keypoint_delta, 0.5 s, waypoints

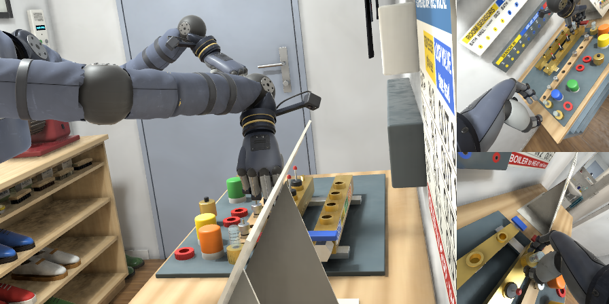R 40 318 952, 0 100 0, -9 0 -100, 27, tips 16 25 124, 24 67 125, 7 67 125, -9 43 56, -22 42 51. L -18 186 1405, 0 100 0, -80 0 61, 31, tips 15 -23 124, 24 -70 125, 7 -70 125, -10 -40 66, -21 -39 60. Base. Camera 399, -3 21 98, 99 14 0

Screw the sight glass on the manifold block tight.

R501500498453500492545500510t499496500i500504500m500505500r500499500l500500501 L500500499503499497496499503t500500500i500500500r500500500l500500500 B500500500
